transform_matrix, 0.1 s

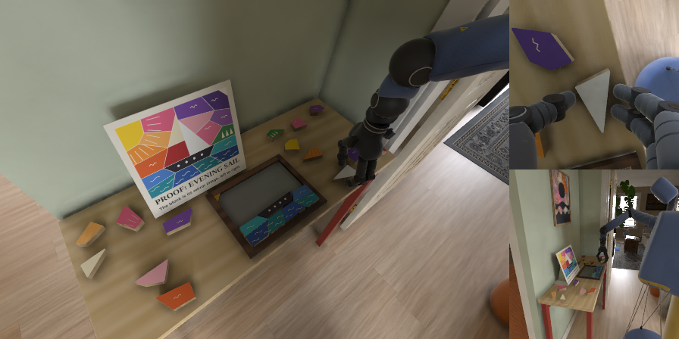R 673 -224 28, 0 0 -100, -100 1 0, 49, tips 0 -37 176, 15 35 178, -15 35 178. Base. Camera 308 216 629, 57 -21 -80, -26 -96 7
matrix: -0.006 -1.000 0.000 0.673 -1.000 0.006 0.001 -0.224 -0.001 0.000 -1.000 0.028; gripper: 0.049; thumb: 0.000 -0.037 0.176; index: 0.015 0.035 0.178; middle: -0.015 0.035 0.178
base: 0.000 0.000 0.000

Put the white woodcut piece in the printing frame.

matrix: -0.006 -1.000 0.000 0.673 -1.000 0.006 0.001 -0.224 -0.001 0.000 -1.000 0.025; index: 0.015 0.036 0.178
